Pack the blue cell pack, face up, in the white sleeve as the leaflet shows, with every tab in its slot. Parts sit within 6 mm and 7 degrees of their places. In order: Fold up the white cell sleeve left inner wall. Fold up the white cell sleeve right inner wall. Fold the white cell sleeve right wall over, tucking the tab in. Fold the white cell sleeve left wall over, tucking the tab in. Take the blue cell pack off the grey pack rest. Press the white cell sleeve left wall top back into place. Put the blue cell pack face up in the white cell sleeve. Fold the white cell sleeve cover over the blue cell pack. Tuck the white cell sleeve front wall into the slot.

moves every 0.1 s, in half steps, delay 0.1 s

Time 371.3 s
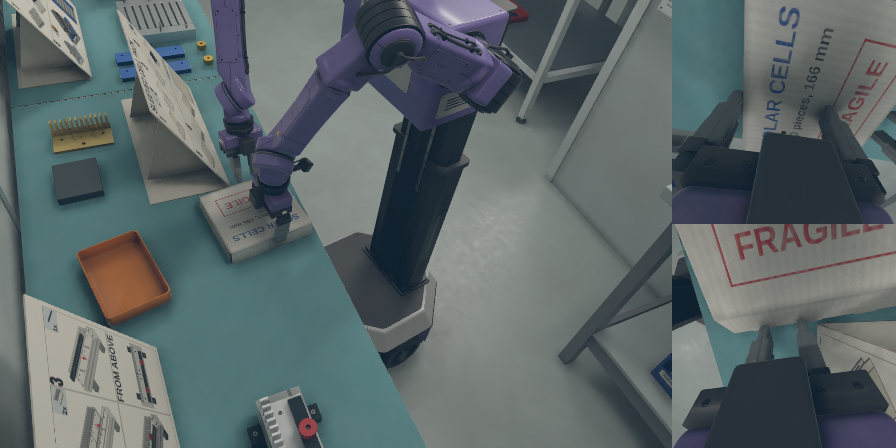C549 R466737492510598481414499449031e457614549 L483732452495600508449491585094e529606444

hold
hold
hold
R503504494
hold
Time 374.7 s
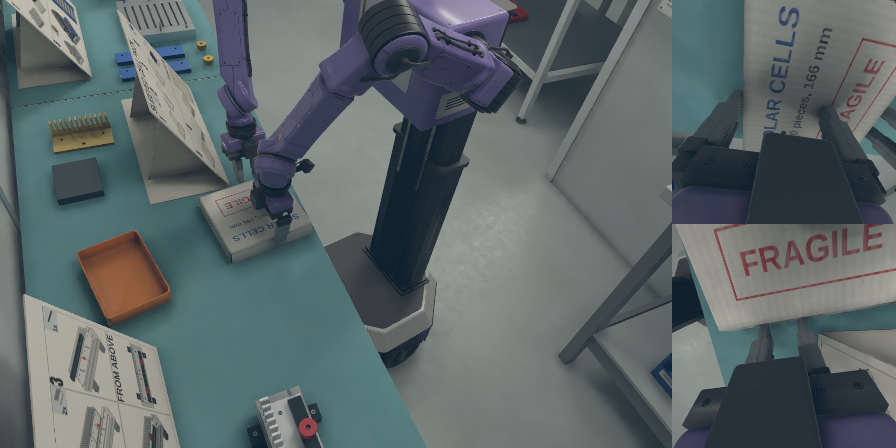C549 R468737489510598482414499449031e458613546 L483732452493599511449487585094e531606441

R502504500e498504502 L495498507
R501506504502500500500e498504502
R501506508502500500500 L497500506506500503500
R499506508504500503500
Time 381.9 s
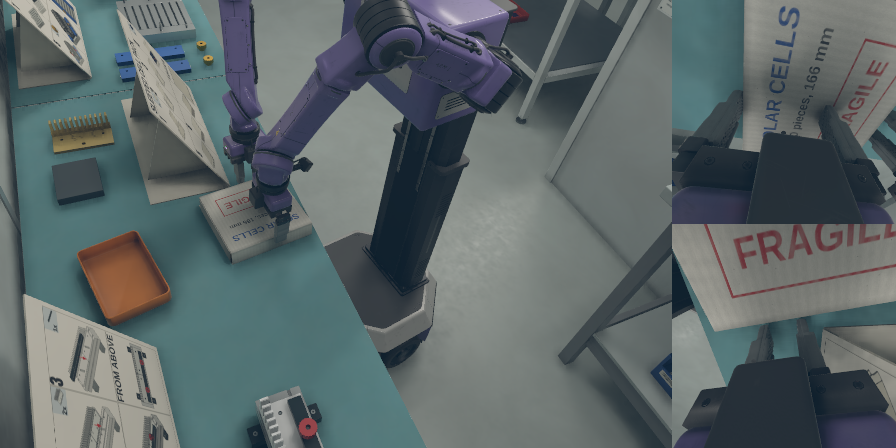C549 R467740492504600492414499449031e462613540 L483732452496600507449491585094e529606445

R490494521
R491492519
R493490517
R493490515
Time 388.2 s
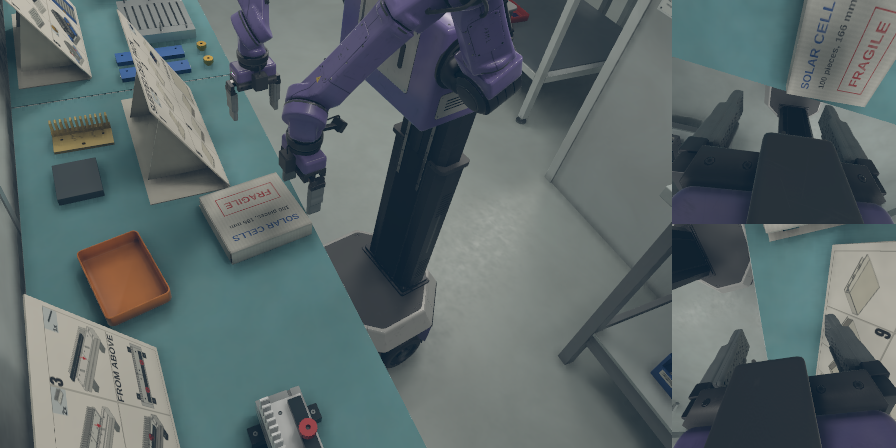C549 R469704515500600499414500449094e472586571 L500700445500600500449501586094e554581449

hold
hold
hold
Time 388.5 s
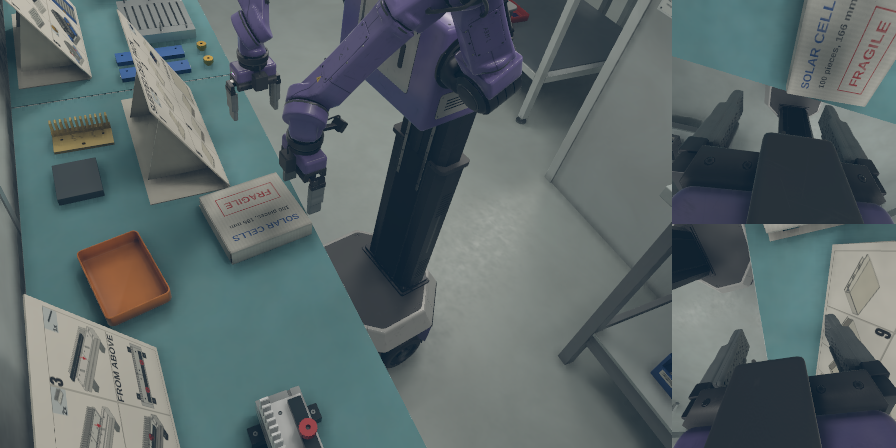C549 R469704515500600499414500449094e472586571 L500700445500600500449501586094e554581449

hold
hold
L500500500
hold
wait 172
done
